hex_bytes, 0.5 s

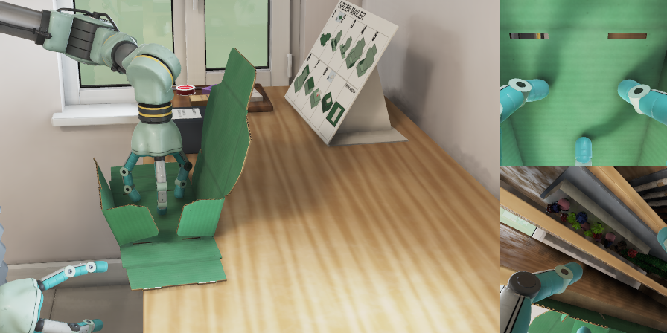R -242 638 1066, 85 38 37, -40 2 92, 101, tips 0 -10 147, 71 41 147, -72 42 146. L -169 557 1363, 0 100 0, 74 1 67, 74, tips 0 45 147, 39 -23 146, -39 -23 146. Base. Camera 1355, 0 34 94, 100 0 0

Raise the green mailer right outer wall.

8148139D28B06338514938008008008008008008008008008008008008008008007DF800800800800800800800800800800800800
